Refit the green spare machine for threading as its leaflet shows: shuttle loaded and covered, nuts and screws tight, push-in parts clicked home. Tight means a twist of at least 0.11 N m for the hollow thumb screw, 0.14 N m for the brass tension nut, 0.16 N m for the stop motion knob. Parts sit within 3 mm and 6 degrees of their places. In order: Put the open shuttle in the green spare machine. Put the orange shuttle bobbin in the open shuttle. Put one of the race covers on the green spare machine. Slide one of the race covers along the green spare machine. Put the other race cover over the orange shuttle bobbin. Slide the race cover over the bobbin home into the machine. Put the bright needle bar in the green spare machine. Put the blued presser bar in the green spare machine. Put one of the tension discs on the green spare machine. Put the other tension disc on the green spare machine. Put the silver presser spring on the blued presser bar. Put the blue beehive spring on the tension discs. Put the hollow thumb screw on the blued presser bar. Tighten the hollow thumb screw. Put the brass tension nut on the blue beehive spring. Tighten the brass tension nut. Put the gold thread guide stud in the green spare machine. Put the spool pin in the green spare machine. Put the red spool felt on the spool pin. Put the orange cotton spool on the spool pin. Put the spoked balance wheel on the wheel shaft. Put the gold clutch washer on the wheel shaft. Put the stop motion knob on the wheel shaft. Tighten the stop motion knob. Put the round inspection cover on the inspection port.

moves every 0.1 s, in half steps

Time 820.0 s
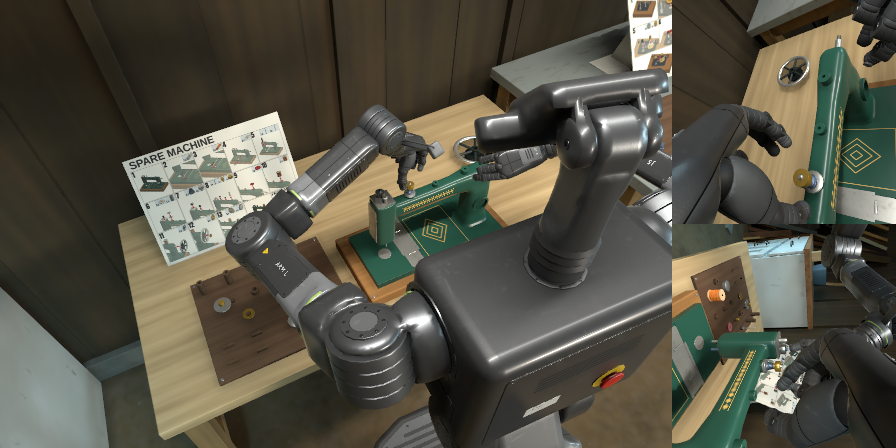C548 R562690449446568549422481440010t515529624i515564625m506543575r490540566l478539559e664676395 L522691453500600500449500414051t515485625i524418625m506418625r490460566l479461559e452663382

Lt500491500i500512500m500512500
Lt500492500i500512500m500507500
Lt501494498i500503499m500504499
Lt500500499i500502500m500502500
Lt500498500i500502500m500502500
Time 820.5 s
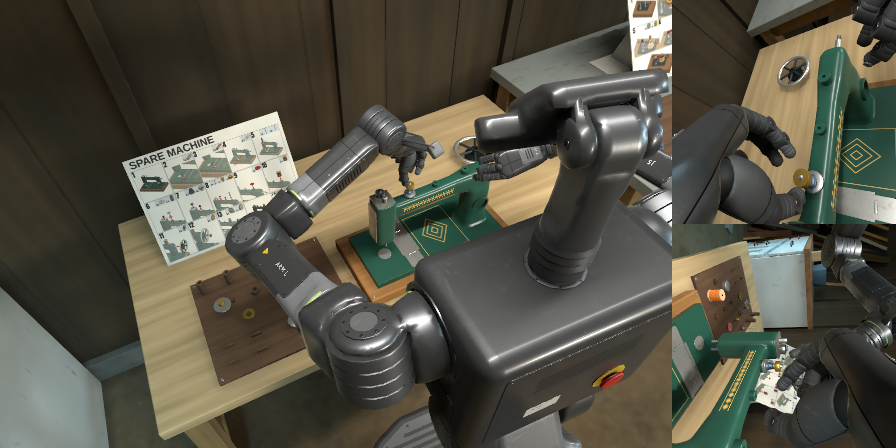C548 R562690449446568549422481440010t515529624i515564625m506543575r490540566l478539559e664676395 L522691453500600500449500414029t515474624i524430625m506430625r490460566l479461559e452663382

Lt501488498i499508499m500506499r500500498l500500498
Lt500499501i500502500m500502500r500500501l500500501
Lt500494499i500504499m500504499r500500499l500500499
L500502498t499506501i500497501m500498501r500500501l500500501
L500510496
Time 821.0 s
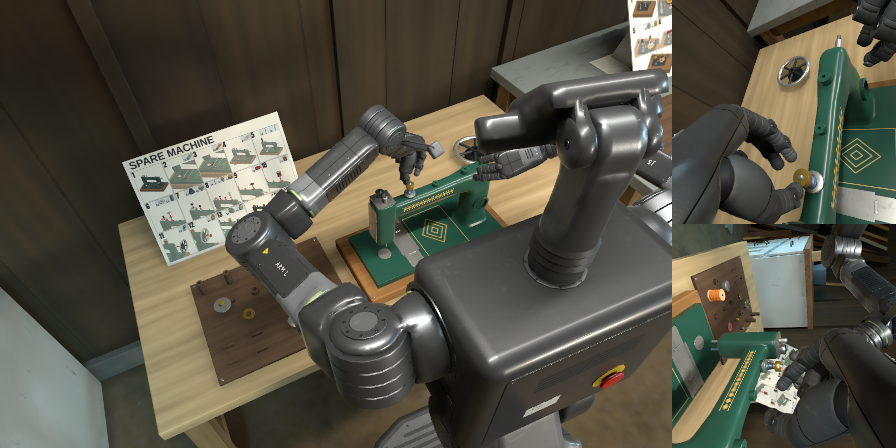C548 R562690449446568549422481440010t515529624i515564625m506543575r490540566l478539559e664676395 L523691453500600500449500414019t515469624i524435625m506434625r490460565l479461559e452663382

L500516496
L498518496
L500514498
hold
hold
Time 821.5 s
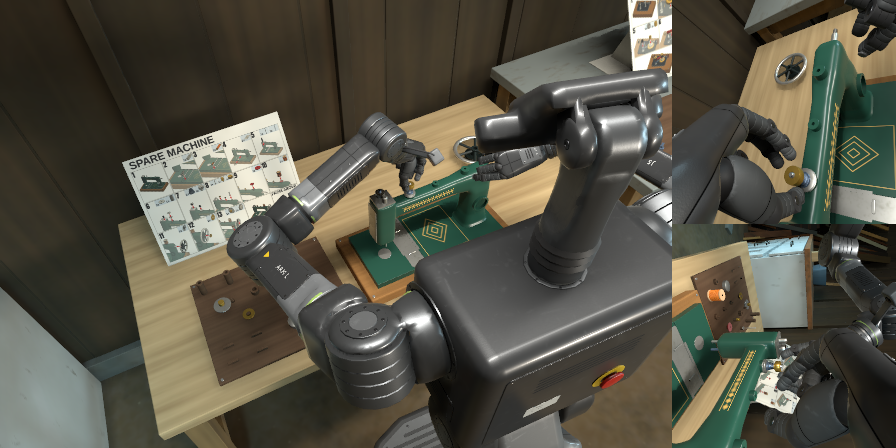C548 R562690449446568549422481440010t515529624i515564625m506543575r490540566l478539559e664676395 L523695453500600500449500414026t515474624i523432626m506432625r490460566l479461559e452665382

hold
L498500498
L500504498
L500512498
L500514498
hold
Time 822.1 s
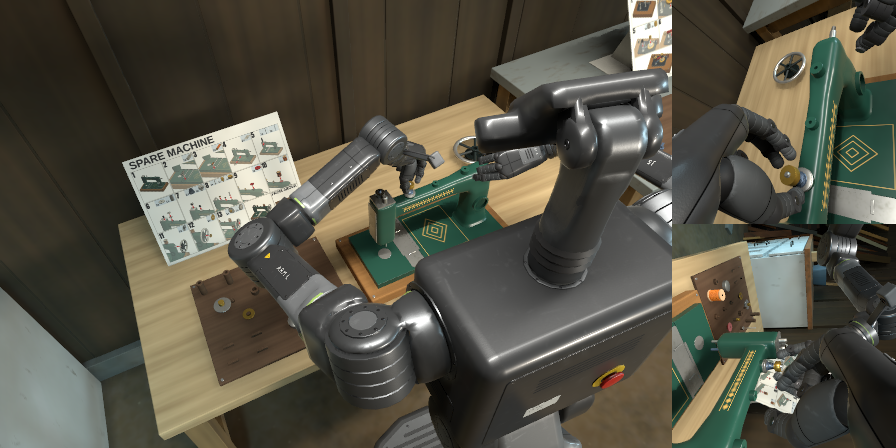C548 R562690449446568549422481440010t515529624i515564625m506543575r490540566l478539559e664676395 L523698453500600500449500414026t515474624i523432626m506432625r490460566l479461559e452666381

hold
hold
Lt500495500i500506500m500505500
hold
Li500506500m500505500
Lt500496501i500506500m500505500
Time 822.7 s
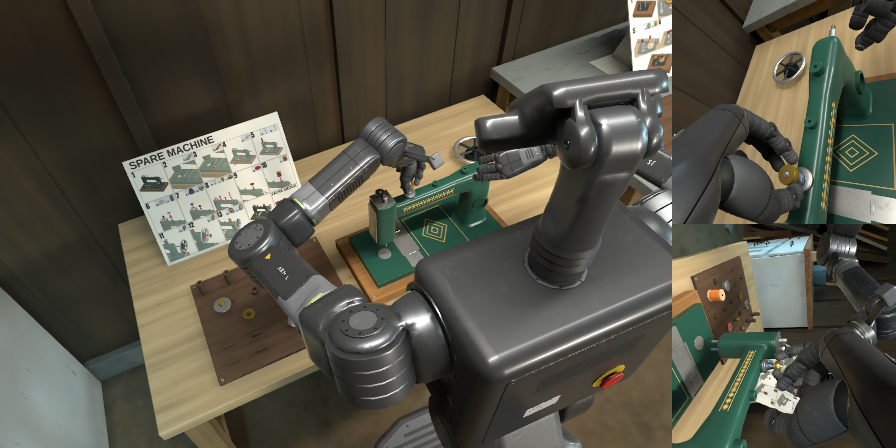C548 R562690449446568549422481440010t515529624i515564625m506543575r490540566l478539559e664676395 L523698453500600500449500414017t515469624i523438626m506437625r490460566l479461559e452667381

Lt500497500i500506500m500505500
Lt500498500m500506500
Lt500496499i500503499m500502499
Lt501491497i499504498m500503497r500500498l500500498
Lt501489497i499505498m500504497r500500497l501500497
